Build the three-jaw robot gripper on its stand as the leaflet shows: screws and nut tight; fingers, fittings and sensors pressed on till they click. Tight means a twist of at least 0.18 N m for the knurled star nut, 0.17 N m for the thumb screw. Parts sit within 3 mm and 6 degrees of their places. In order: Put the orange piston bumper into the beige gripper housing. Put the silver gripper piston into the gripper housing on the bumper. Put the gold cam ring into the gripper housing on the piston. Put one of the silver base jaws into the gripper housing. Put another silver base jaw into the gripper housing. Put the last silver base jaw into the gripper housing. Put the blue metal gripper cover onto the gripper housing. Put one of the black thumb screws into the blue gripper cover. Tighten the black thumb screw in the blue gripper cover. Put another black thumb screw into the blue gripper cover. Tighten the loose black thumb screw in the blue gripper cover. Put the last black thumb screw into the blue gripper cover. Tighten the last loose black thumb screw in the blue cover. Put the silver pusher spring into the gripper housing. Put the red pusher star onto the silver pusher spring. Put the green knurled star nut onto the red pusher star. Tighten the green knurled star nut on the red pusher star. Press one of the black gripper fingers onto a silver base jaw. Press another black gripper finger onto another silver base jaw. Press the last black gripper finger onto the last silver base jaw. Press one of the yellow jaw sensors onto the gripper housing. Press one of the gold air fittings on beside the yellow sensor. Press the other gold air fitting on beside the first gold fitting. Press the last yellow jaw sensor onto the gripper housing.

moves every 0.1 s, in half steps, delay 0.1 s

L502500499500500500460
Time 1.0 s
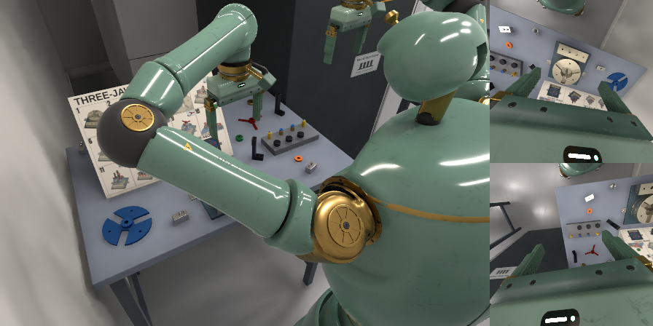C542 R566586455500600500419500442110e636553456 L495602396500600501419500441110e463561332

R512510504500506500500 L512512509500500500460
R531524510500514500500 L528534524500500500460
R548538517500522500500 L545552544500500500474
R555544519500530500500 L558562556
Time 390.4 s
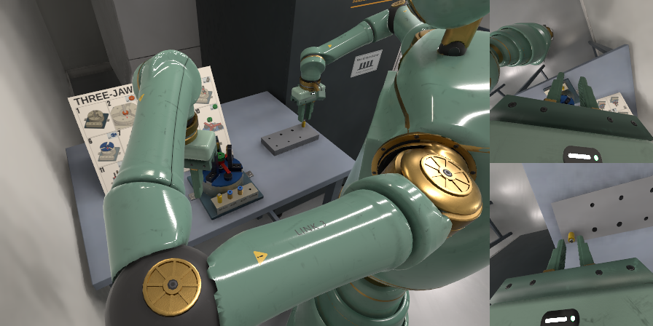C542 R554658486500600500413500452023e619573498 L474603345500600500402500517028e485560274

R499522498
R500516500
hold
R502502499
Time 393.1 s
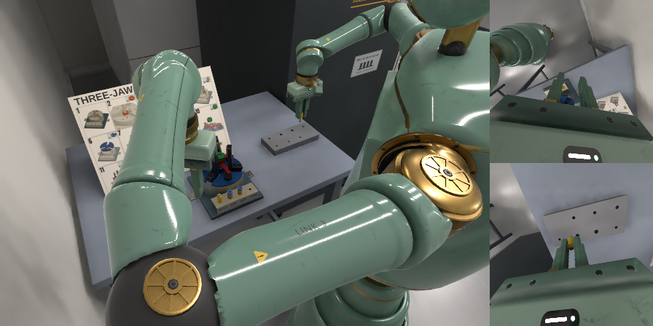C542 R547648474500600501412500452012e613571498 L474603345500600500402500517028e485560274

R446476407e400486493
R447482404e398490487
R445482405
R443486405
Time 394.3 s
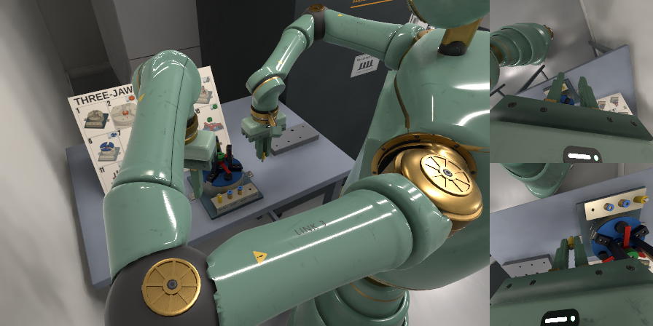C542 R510642412501600500412501452012e550569474 L474603345500600500402500517028e485560274

R458546434
R473552461
R490546484
R497528499
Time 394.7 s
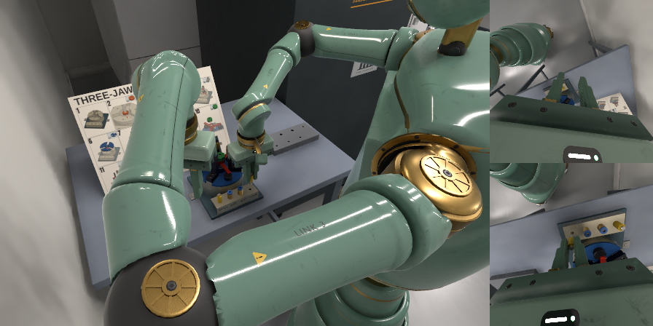C542 R503652400500600501412501452012e539576460 L474603345500600500402500517028e485560274

hold
hold
hold
R503502501
R503506501
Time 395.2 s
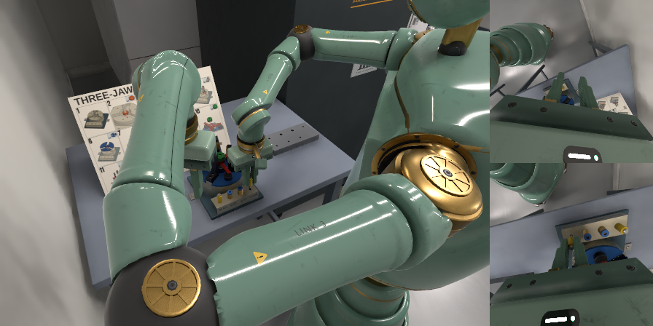C542 R503654400500600500412500452012e539578459 L474603345500600500402500517028e485560274

R501508502
R500508500
R500508500
R500508500
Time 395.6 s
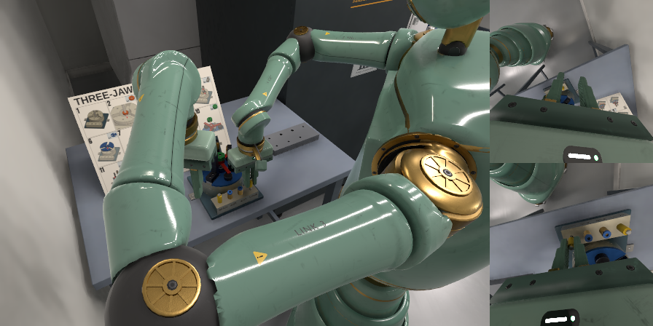C542 R503656400500600500412500452012e539579459 L474603345500600500402500517028e485560274

hold
hold
hold
R502506499
R502514499
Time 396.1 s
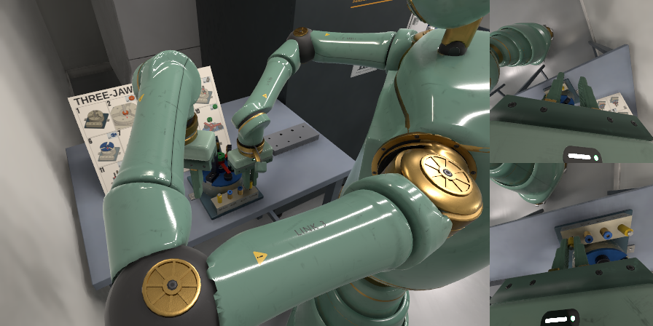C542 R503657400500600500412500452012e539580459 L474603345500600500402500517028e485560274

R500516500
R500512500
hold
hold
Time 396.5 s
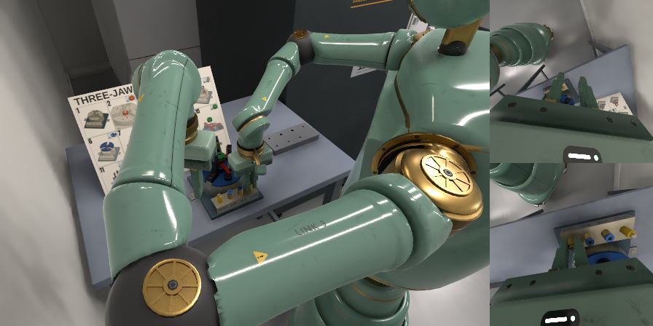C542 R503659400500600500412500452012e539581459 L474603345500600500402500517028e485560274

hold
R503504501
R503502501
R503500501
R503498501
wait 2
R501496502500500500515
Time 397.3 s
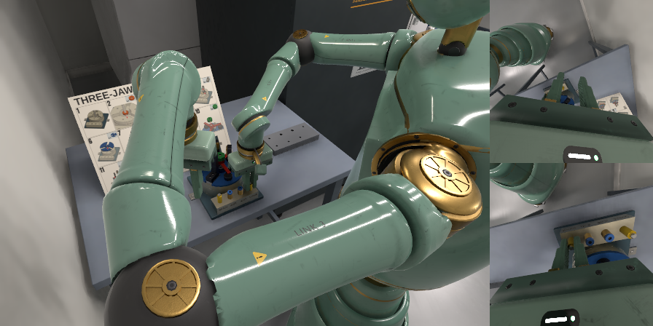C542 R503659400500600500412500452012e539581459 L474603345500600500402500517028e485560274

R501496502500500500508
R502498499
hold
hold
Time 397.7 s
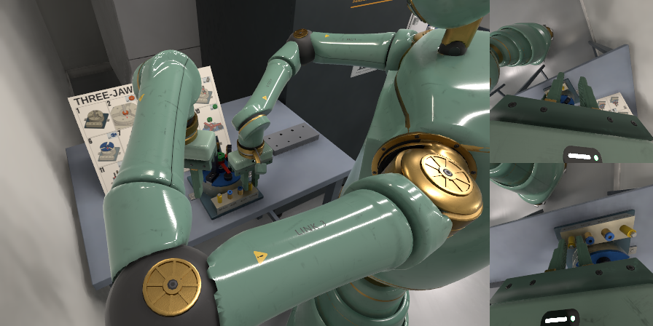C542 R503659401500600500412500452020e539581459 L474603345500600500402500517028e485560274

hold
R500474500
R503446501
R510426509
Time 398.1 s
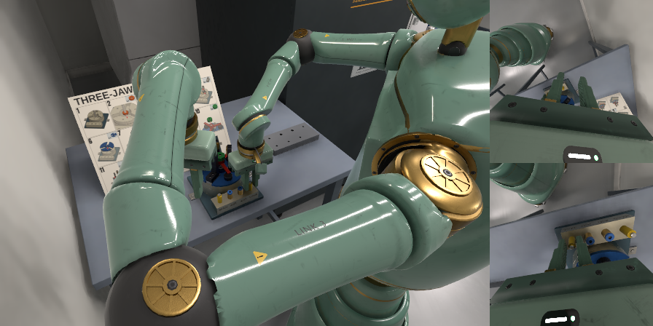C542 R503657400500600500412500452020e539580459 L474603345500600500402500517028e485560274

R524422519
R540436537
R557456554e544474559
R569472563e558482569
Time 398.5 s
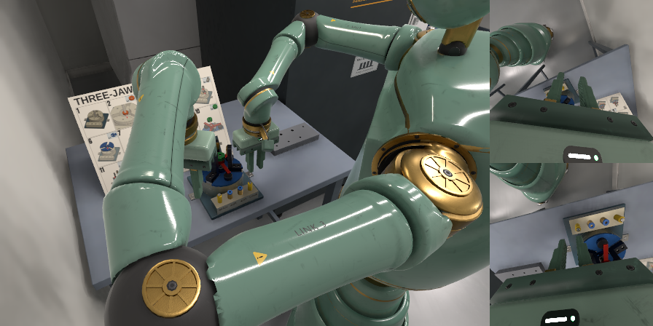C542 R507642405499600500412499452020e543569466 L474603345500600500402500517028e485560274

R571482564e564490567
R565488560e563492558
R556492552e557490548
R544494542
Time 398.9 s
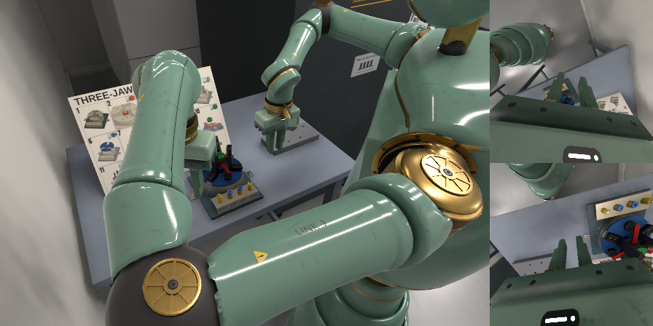C542 R521637418499600500412499452020e556567480 L474603345500600500402500517028e485560274

R533496529
R518496515
hold
hold
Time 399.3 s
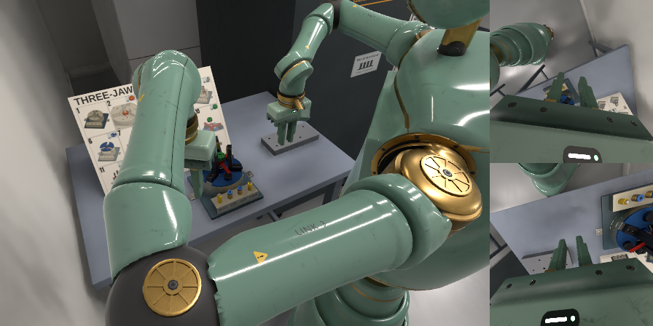C542 R528636424499600500412499452020e564565486 L474603345500600500402500517028e485560274

hold
hold
hold
hold
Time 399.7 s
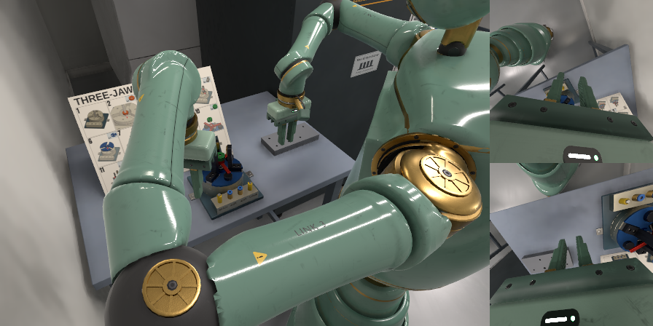C542 R528636424500600500412500452020e564565486 L474603345500600500402500517028e485560274

hold
hold
hold
hold
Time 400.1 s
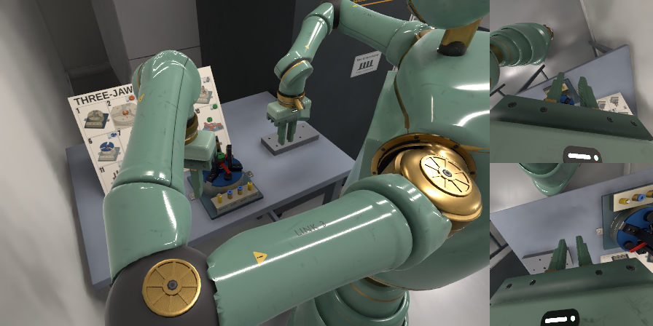C542 R528636424500600500412500452020e564565486 L474603345500600500402500517028e485560274

hold
hold
hold
hold
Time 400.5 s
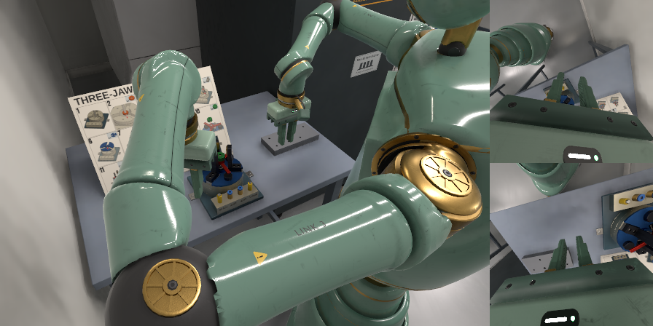C542 R528636424500600500412500452020e564565486 L474603345500600500402500517028e485560274

done
